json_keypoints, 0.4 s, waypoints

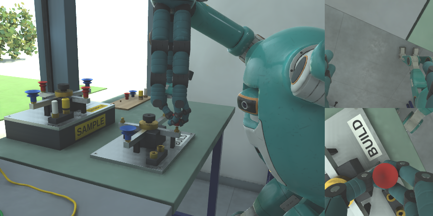R 376 81 910, -15 -17 -97, -69 72 -2, 0, tips 0 -4 142, 12 14 147, -12 -4 140. L 392 465 1088, 0 0 -100, 0 -100 0, 126, tips 0 75 145, 12 -74 147, -12 -74 147. Base. Camera 390 826 1150, 3 -96 -26, -100 -4 3
{"right": {"points": [394.3, 101.9, 1027.3, 383.0, 74.2, 910.6, 369.2, 88.7, 910.3], "thumb": [0.0, -4.4, 141.7], "index": [11.5, 14.1, 146.9], "middle": [-11.5, -4.1, 140.4]}, "left": {"points": [392.0, 465.3, 1208.2, 392.1, 392.3, 1088.2, 392.0, 538.4, 1088.2], "thumb": [0.0, 75.1, 145.4], "index": [11.5, -74.1, 146.5], "middle": [-11.5, -74.1, 146.5]}, "base": [0.0, 0.0, 0.000]}

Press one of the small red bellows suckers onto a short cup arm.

{"right": {"points": [400.1, 116.0, 1023.2, 384.2, 73.8, 911.5, 370.0, 88.5, 909.8], "thumb": [0.0, 9.8, 134.3], "index": [11.5, -9.8, 136.1], "middle": [-11.5, -4.3, 140.9]}, "left": {"points": [392.1, 465.4, 1208.2, 392.1, 392.3, 1088.2, 392.0, 538.4, 1088.1]}}
